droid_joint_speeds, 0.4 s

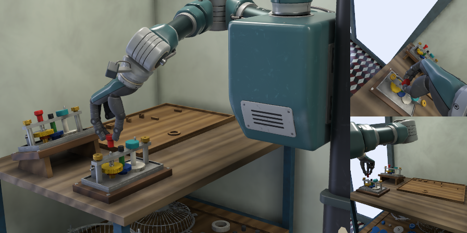R joints 99 16 -99 119 -123 84 -81, 445 102 130, 0 0 -100, 99 15 0, 13, tips 15 30 124, 24 58 125, 6 60 125, -10 43 58, -22 41 53. Torso joints 651. Camera -474 955 518, 62 -73 -27, -77 -64 -3

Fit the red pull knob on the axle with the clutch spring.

[-0.02, -0.01, -0.02, -0.01, -0.03, -0.01, 0.01, 0.99, 0.000, 0.000, 0.000, 0.000, 0.000, 0.000, 0.000, 0.000, 0.000, 0.000, 0.000, 0.000, 0.000, 0.000, 0.000, 0.000]
